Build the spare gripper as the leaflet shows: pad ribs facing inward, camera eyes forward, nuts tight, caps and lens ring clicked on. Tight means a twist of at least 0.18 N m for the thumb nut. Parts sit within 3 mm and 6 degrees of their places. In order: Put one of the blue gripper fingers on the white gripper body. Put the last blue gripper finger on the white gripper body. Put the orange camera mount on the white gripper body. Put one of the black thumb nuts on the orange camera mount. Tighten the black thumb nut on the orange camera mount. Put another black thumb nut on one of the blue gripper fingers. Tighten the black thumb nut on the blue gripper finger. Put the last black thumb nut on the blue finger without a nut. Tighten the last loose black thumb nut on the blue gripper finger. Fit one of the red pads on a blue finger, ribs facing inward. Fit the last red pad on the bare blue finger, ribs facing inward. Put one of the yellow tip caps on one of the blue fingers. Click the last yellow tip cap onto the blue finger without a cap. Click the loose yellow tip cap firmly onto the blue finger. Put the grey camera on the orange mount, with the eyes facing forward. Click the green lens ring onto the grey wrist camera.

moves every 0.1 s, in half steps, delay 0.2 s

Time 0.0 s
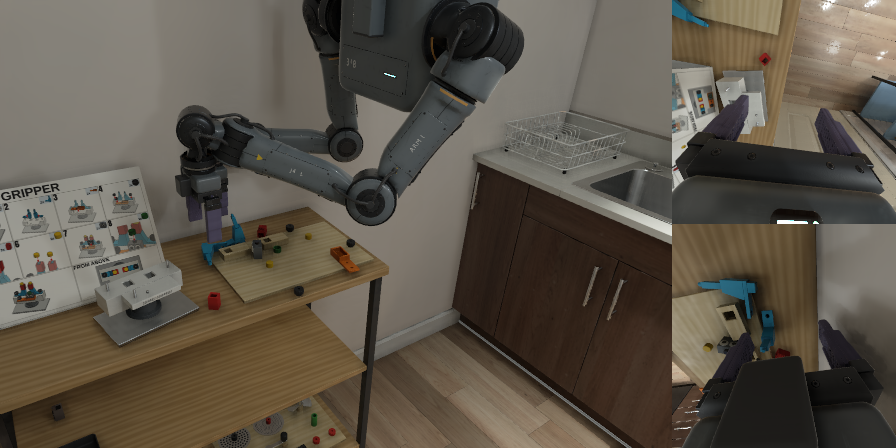C528 R419663584500600499444501583094e509613593 L435629487502600499555499416094e520602479

hold
R500494500 L500494500
R500480500e500482500 L500480500e500482500
R500468500e500464498 L500468500e500464500
R500464500e500458498 L498464500e502460500
R500474500e500470500 L500474500e502470502
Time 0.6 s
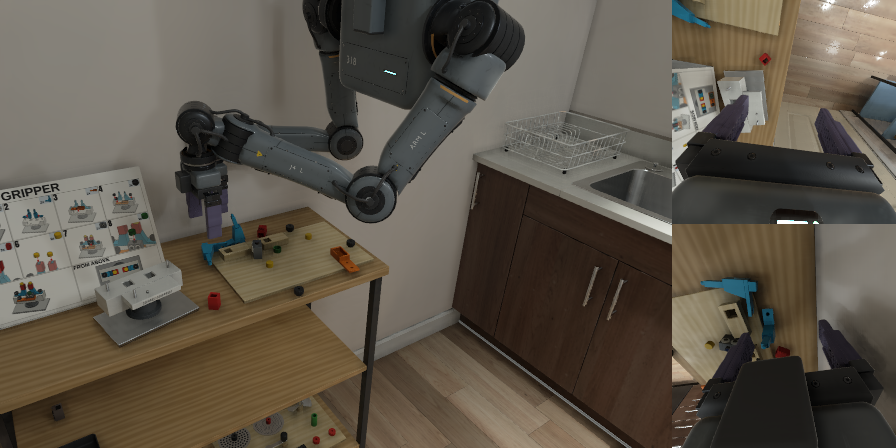C528 R419659584500600499444501583094e509610593 L435624488501600499555499416094e520598479

R500486500e500484500 L500486500e500486500
hold
hold
R500500500
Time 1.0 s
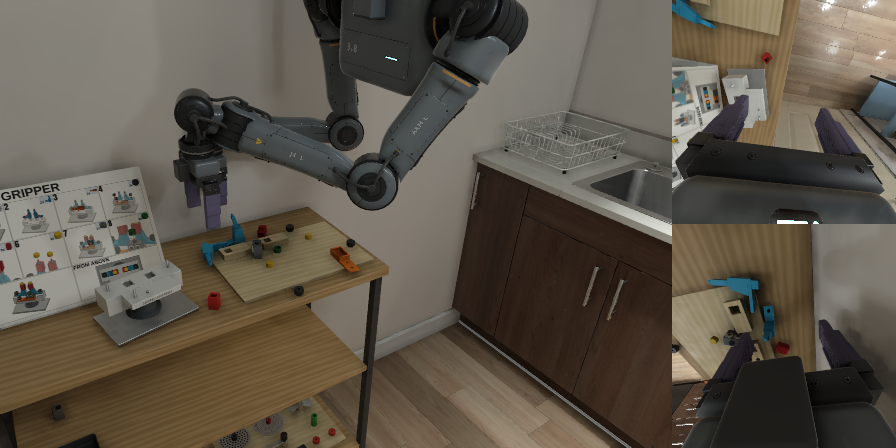C528 R419655584500600499444501583094e509605593 L435621487502600499555499416094e520594479

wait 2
B499502495
B497507485
B495513473
B494518463
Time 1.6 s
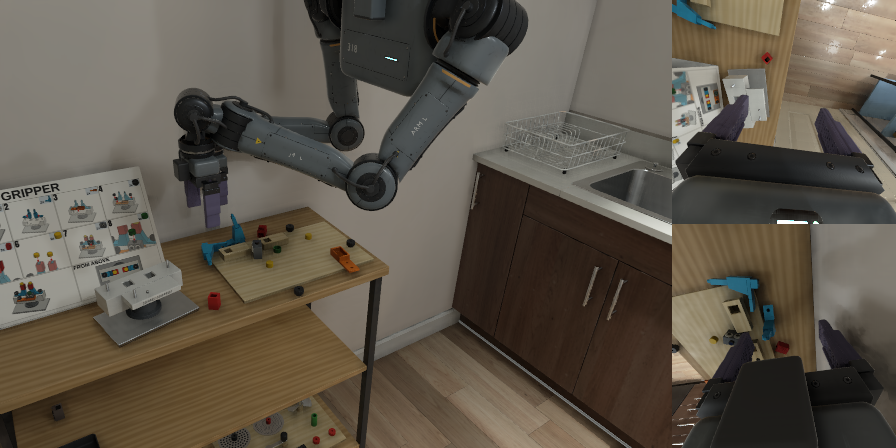C528 R421655585500600499445501584094e511605593 L435621489501600499553499415094e520594478

B492523453
B491527444
B490530437
B489533432
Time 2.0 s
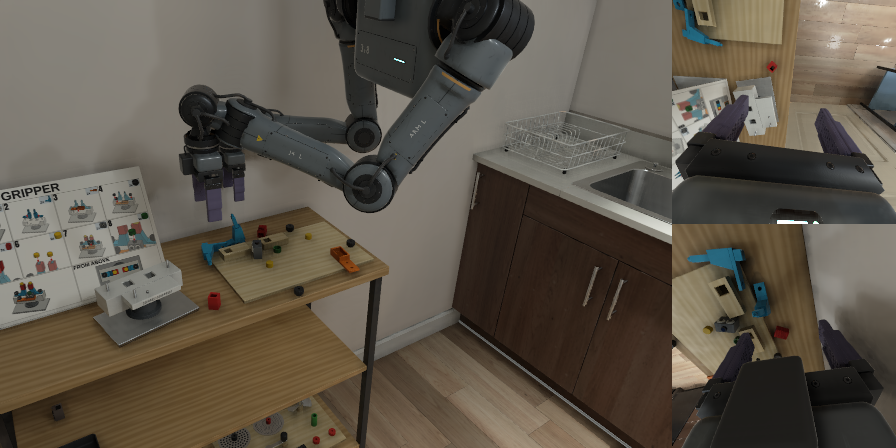C528 R437655595500600499458501591094e527605590 L437621498502600499541499409094e520594475

B488535427
B488536425
B488537424
B489536425
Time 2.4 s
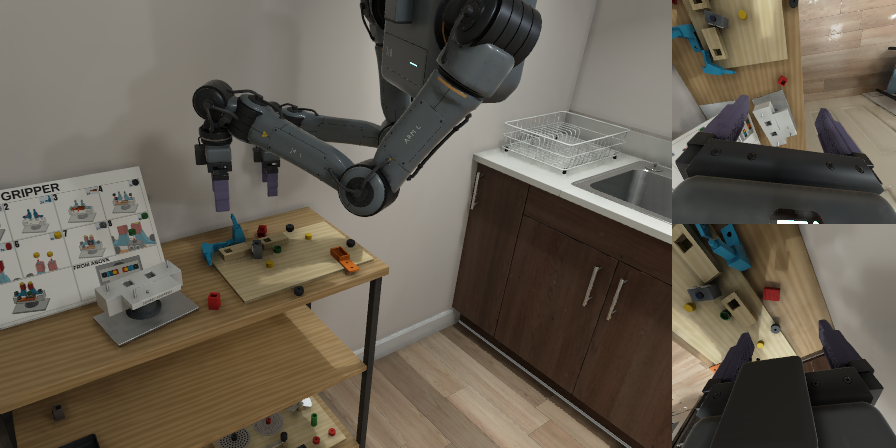C528 R464655606499600499479501598094e550605580 L442621511501600499519498402094e518594470

B489534429
B490532433
B490530439
B491526447
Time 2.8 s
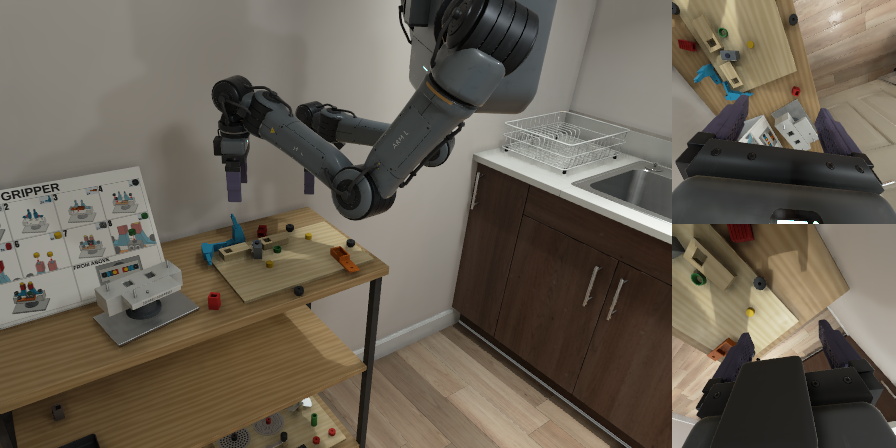C528 R493655610499600499501501600094e571605566 L450621522501600498497498400094e515594466

B493521456
B494516466
B496511476
B498506487
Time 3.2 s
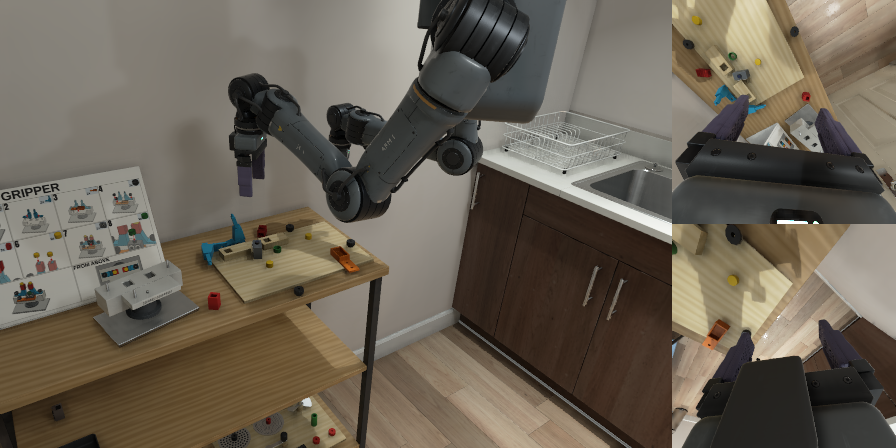C528 R511655609499600499516501599094e582605555 L456621528501600498483498401094e512594463

B500501494
B502497490
B505493479
B508491467
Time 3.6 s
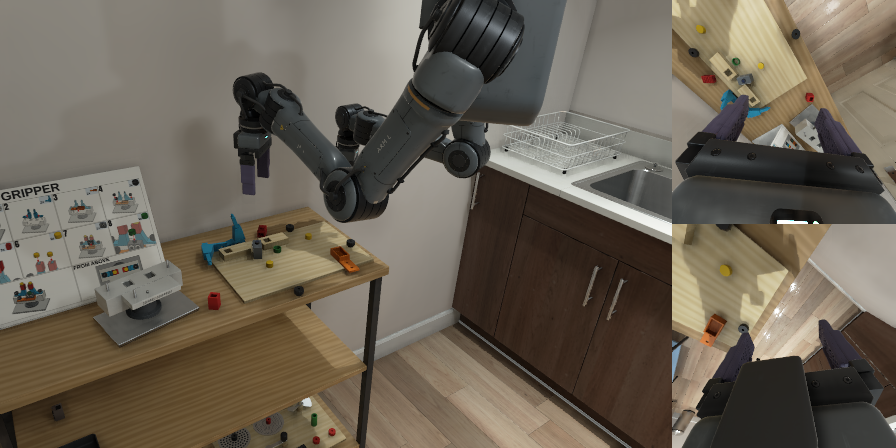C528 R516655611499600499520501598094e584605553 L458621532501600498479499402094e511594464

B510488457
B511486448
B513484440
B515482434
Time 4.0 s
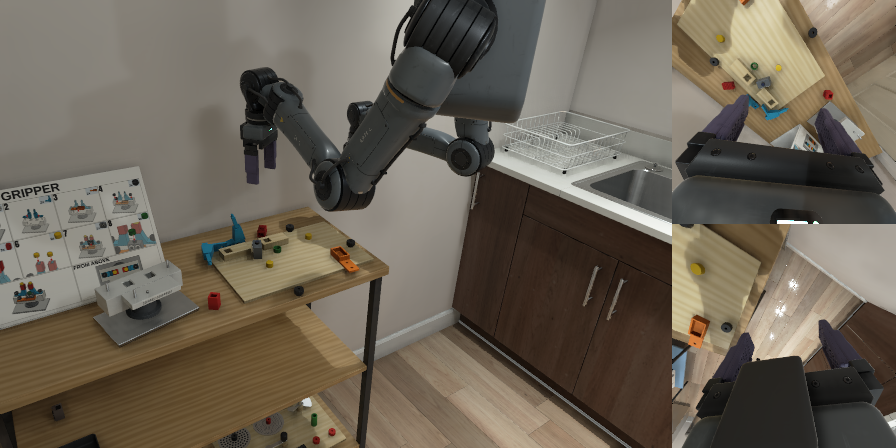C528 R527655622499600500531501595094e588605557 L460621551500600498467499406094e505594478

B516480429
B516479426
B516479424
B516479424
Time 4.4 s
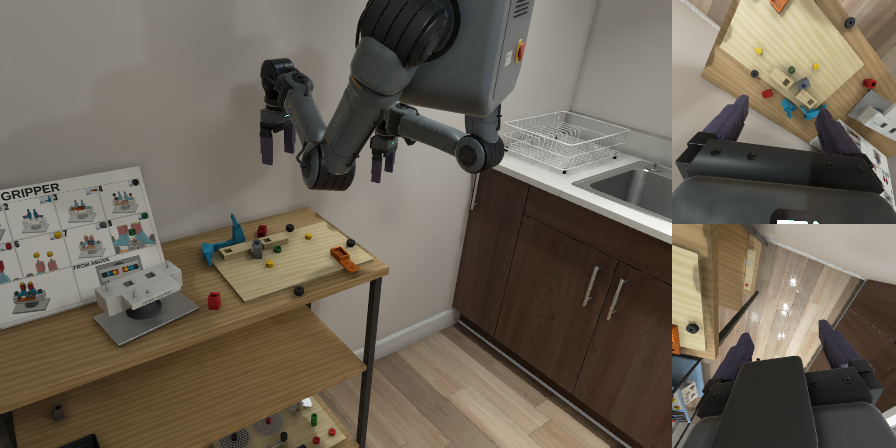C528 R550655638499600500551501586094e596605561 L470621583500600498447498415094e498594502

B516480427
B515481431
B514482436
B513484442
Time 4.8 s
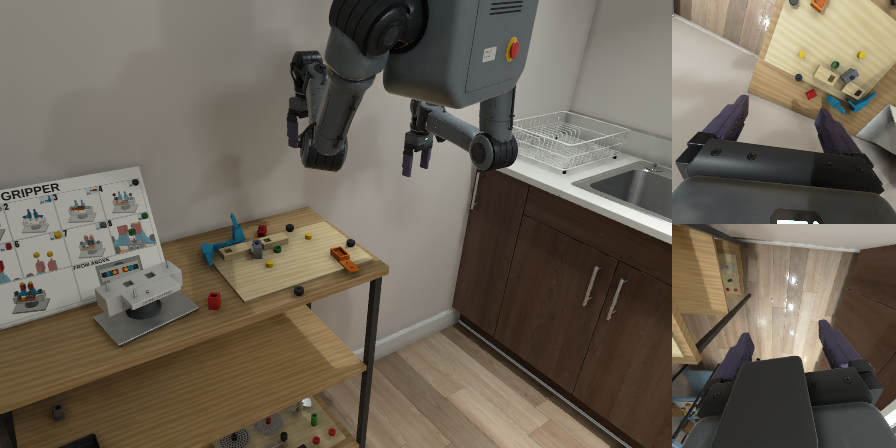C528 R578655649499600500570501572094e606605563 L488621614500600498429498429094e496594529

B511486451
B509489460
B507492470
B504495481
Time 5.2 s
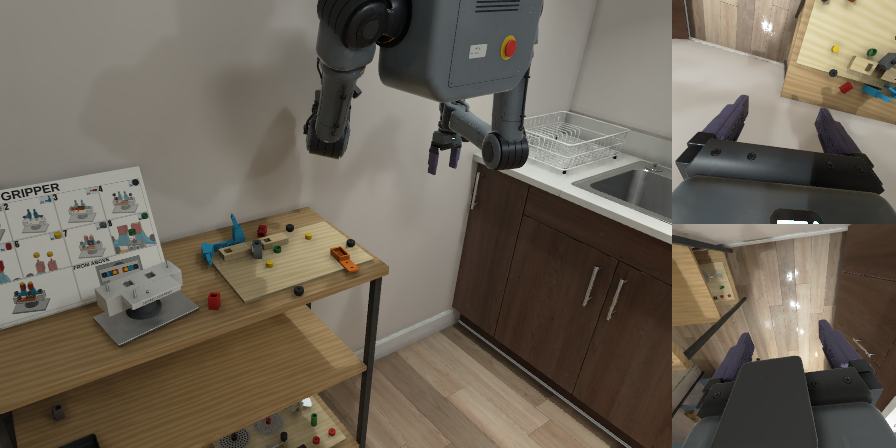C528 R599655653499600500580501560094e612605564 L504621633499600498419498441094e499594547

B502498492
hold
hold
hold
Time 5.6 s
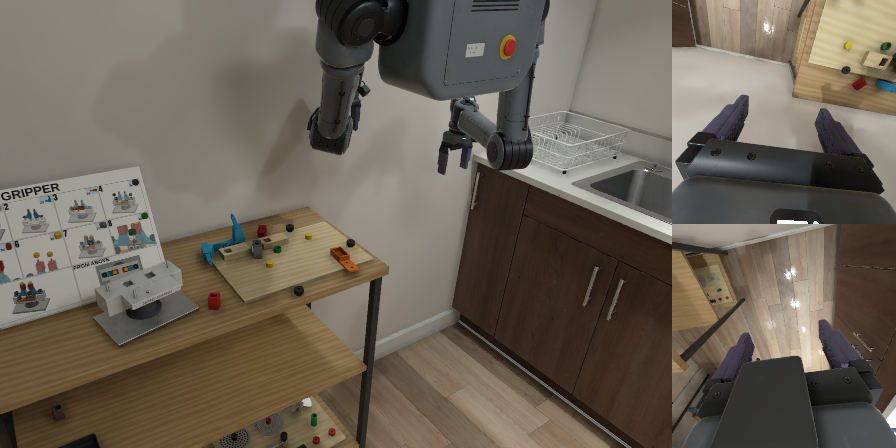C528 R604655653499600500582501557094e614605564 L508621636499600498417499444094e500594551

hold
hold
L494498500502502504500
L484496503504504512500
L474494505509508522500
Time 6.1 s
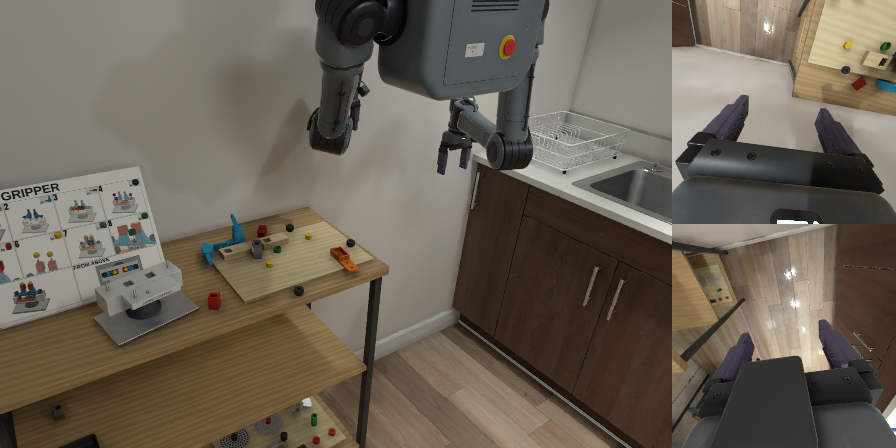C528 R604655653499600500582501557094e614605564 L507621636499600499417498444094e499594551

L466490505513514528500e457502486
L462490501515518533500e447502480
L462490499516522539500e435496477
L464492493518526541500e425492473
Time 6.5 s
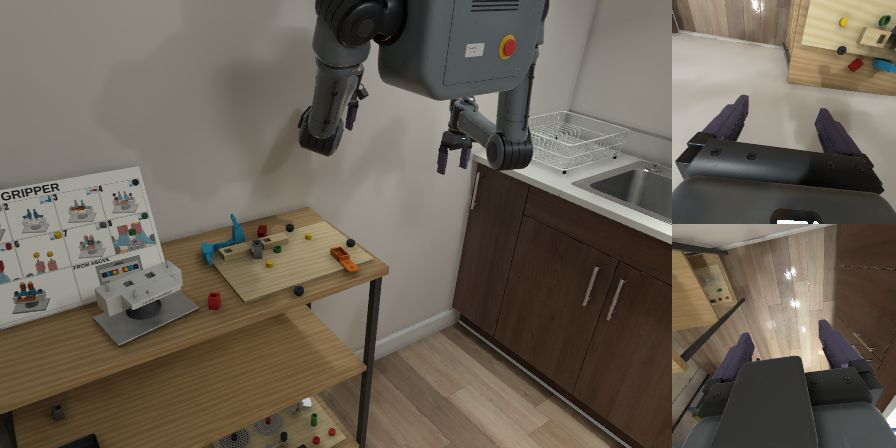C528 R604655653499600500582501557094e614606564 L501619637481598507414487451094e489594548

L469496485518532541500e417488465
L475506475514536540500e414482461
L483518463509538536500e414476457
L488530446505542530500e414472451
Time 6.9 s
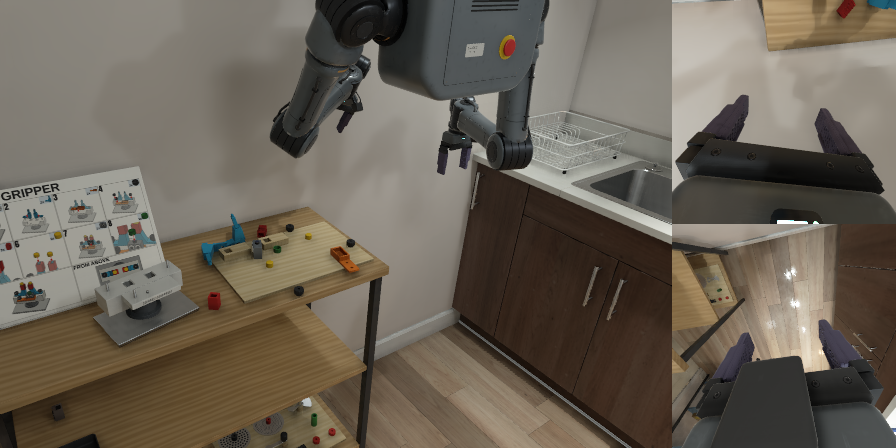C528 R604655653499600500582501557094e614605564 L494618635455585527413464467094e471591541

L491540428499542524500e418466445
L491548414495540520500e424462443
L490554402489536514500
L488554394484532509500
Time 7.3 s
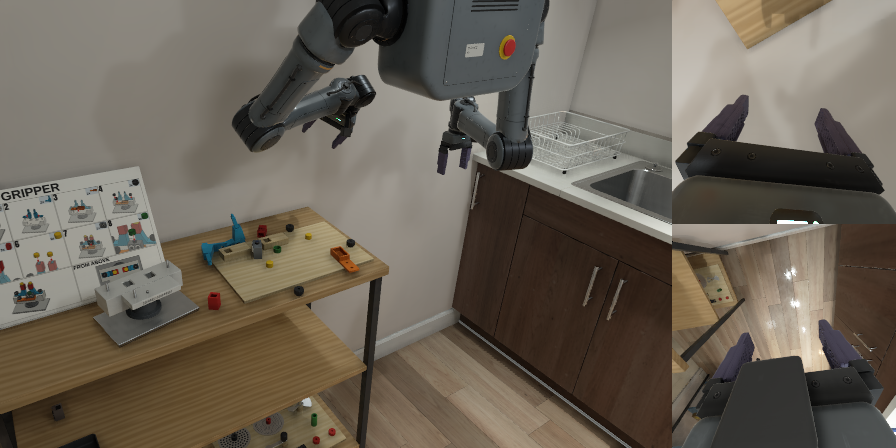C528 R604655653499600500582501557094e614605564 L491625621449573545416445493094e452583530

L488548392482526505500
L488542398482520501500e464470447
L492534408482516499500e472478453
L493526424486512499500e481480463
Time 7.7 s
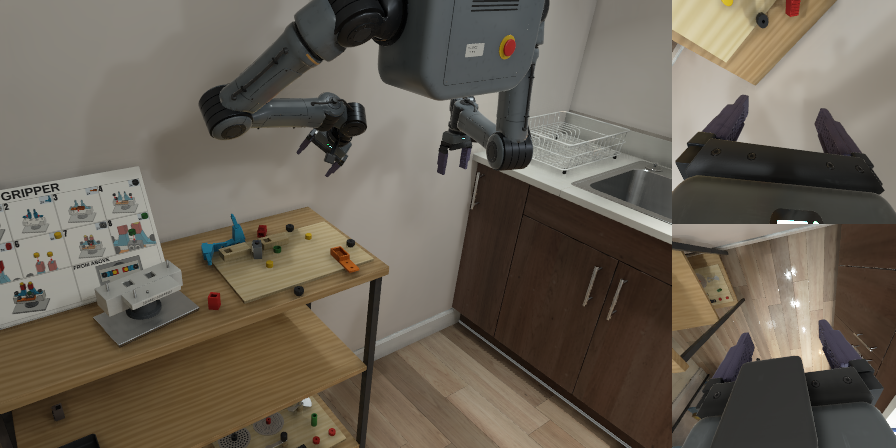C528 R604655653499600500582501557094e614605564 L488637597455575548422441519094e440574519

L494518446490508498500e489486472
L497510470494504500500e497496482
Le502502492
L500502498498500500500
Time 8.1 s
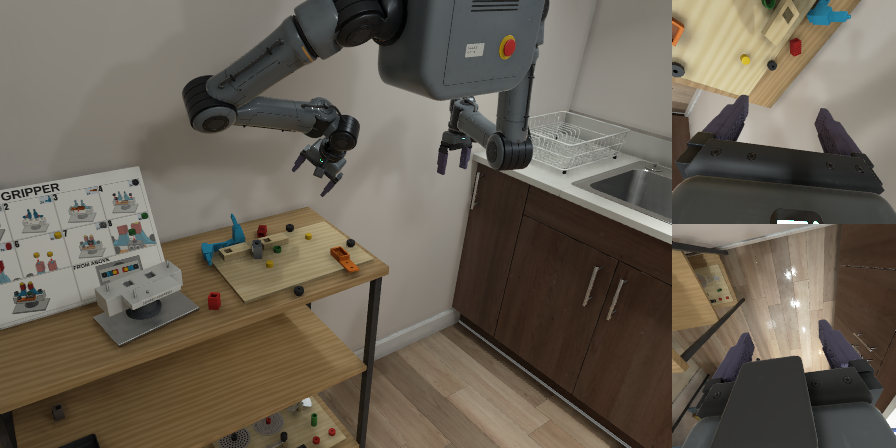C528 R604655653499600500582501557094e614606564 L487642582459580544423444531094e436570513

hold
L500500500
R500500502 L498500502
R501498514508500500500 L490504500498502498500
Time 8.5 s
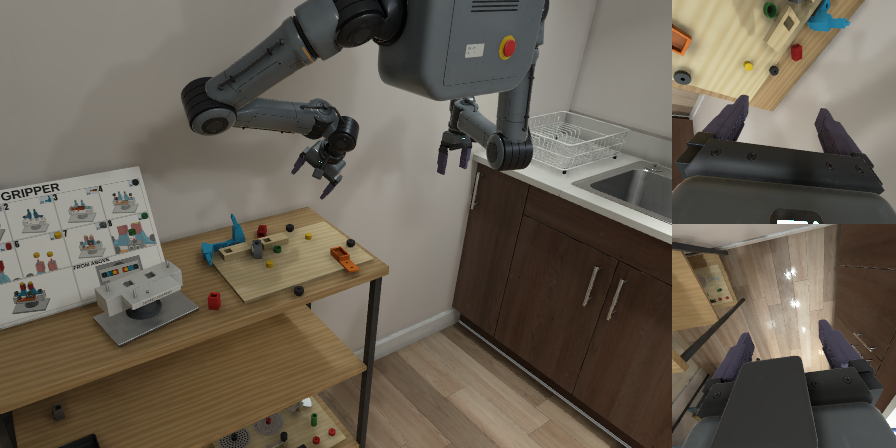C528 R604655653499600500582501557094e614606564 L487642581459580543423444532094e437571512

R503496526514500499500 L478508499494506496460
R503496530516500497500 L458516500490514490460
R505496532516500497500 L438526498483520487460
R503496532516500497500 L418530497479526485500
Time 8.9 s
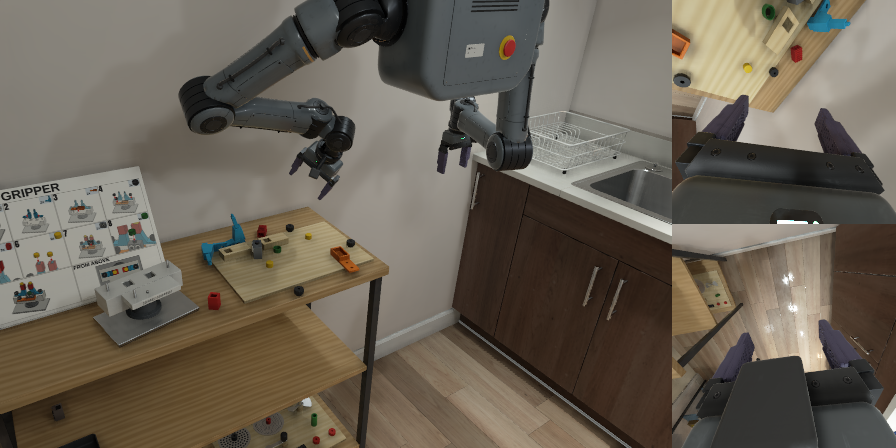C528 R604655658500600509582495557094e614606564 L482644581465584542423449539094e434567508

R503496530518500497500 L412534491477530481500
R503496530518500499500 L408532494479532479461
R503494530516500499500 L410532494481532477500
R503494532516500497500 L410530496483532477500e488466498
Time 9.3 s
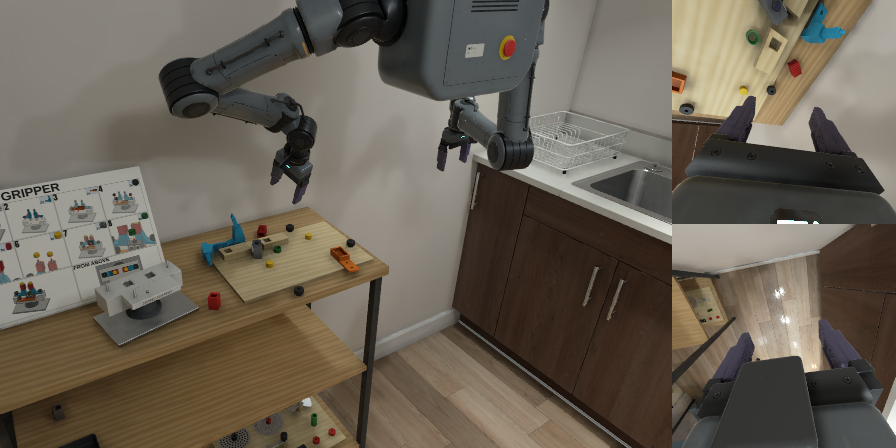C528 R605654664502598520582487556094e614606564 L465650580482592534428464559062e428555500

R505494528516500497500 L412530495483532477500
R503496516510500500500 L414528495485532477500
L422526495487528476500
L438520496489522482500
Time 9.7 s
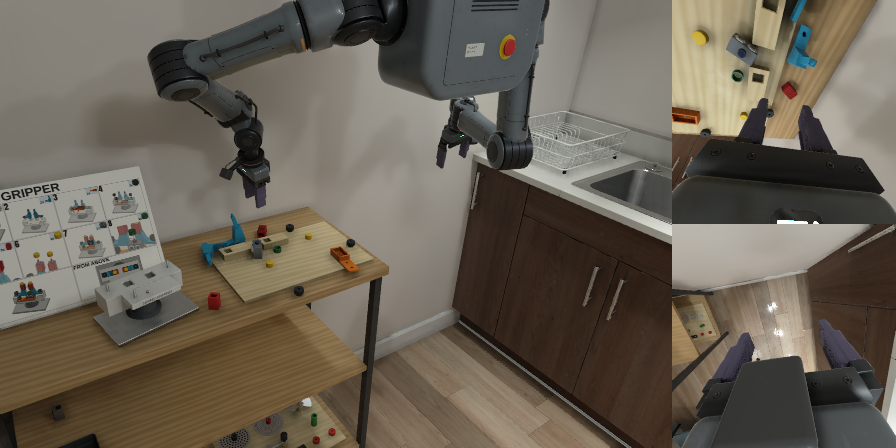C528 R606653670503595531582480554094e613605564 L445657578506597522441485579044e426551502

L456514498494518488500
L474508497496510492500
L488504498
hold
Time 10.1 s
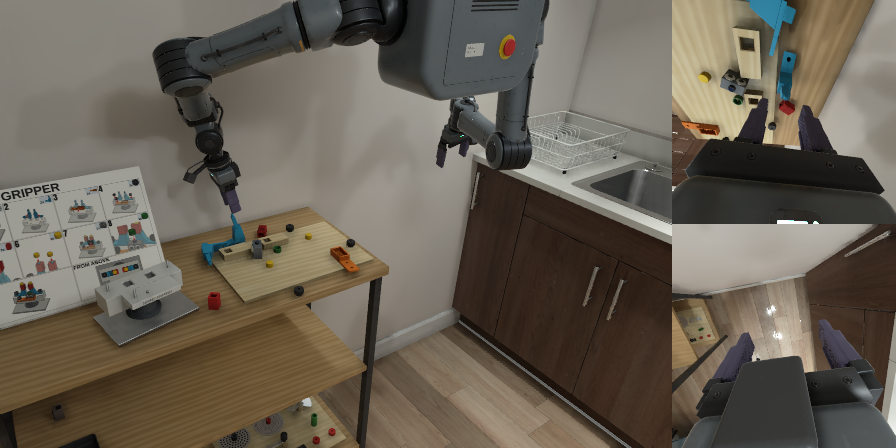C528 R606652670503595531582480554094e613605564 L432661577522597513454498589044e427551510

L500502498500500500500
hold
hold
L502508500
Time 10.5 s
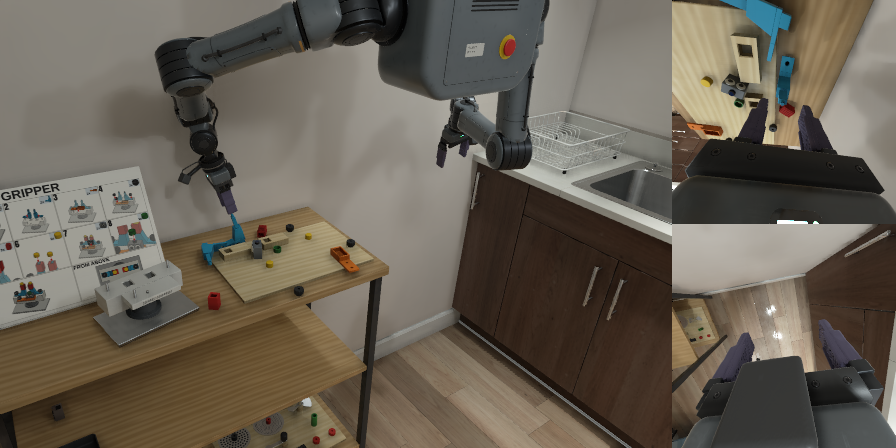C528 R606653670503595531582480554094e613605564 L431662577522597513454498589044e427552510

L504520500
L510536502
L512550504500502500500
L514558505
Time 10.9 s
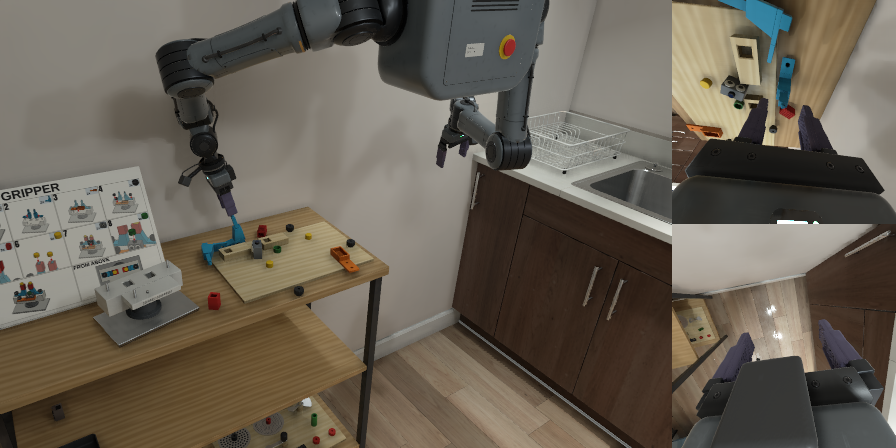C528 R606653670502595531582480554094e613605564 L432666577522597513454498589044e428554511

L514558505
L512550506
L510538504
L506524504
